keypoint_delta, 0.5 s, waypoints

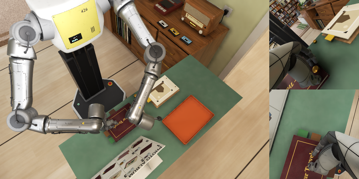R -109 1052 346, 67 70 23, -66 71 -24, 11, tips 15 31 134, 16 69 135, 7 47 80, -11 44 72. L 42 1061 404, -1 100 -1, 34 0 -94, 36, tips 14 -24 134, 25 -77 136, 7 -77 135, -11 -44 71. Base. Camera 1108, 1 87 49, 100 -1 0

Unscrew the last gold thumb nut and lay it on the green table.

R500506500508492504491510499t500500500i497528501m500500500r500500500 L499500498479501505526500502t500500500i500500500m500500500r500500500 B500500500
